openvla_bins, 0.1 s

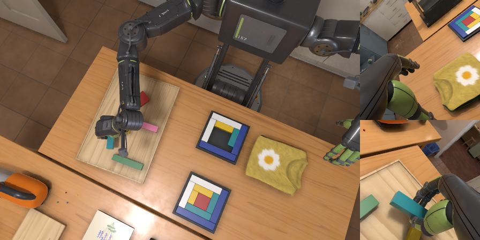R -271 61 957, -5 26 96, -100 -5 -4, 21, tips 15 29 124, 24 65 125, 7 65 125, -10 42 57, -22 42 51. L 461 61 729, 1 26 97, 41 -88 23, 96, tips 15 12 123, 21 -106 124, 4 -106 125, -13 -107 122, -28 -104 102. Base. Camera 1014, -1 -26 -96

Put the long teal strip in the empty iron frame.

142 128 128 128 125 119 16 128 128 128 128 128 128 128 128 128 128 128 128 128 128 128 128 128 128 128 128 128 255 128 128 128 128 128 128 128 128 128 128 128 128 128 128 128 128 128 128
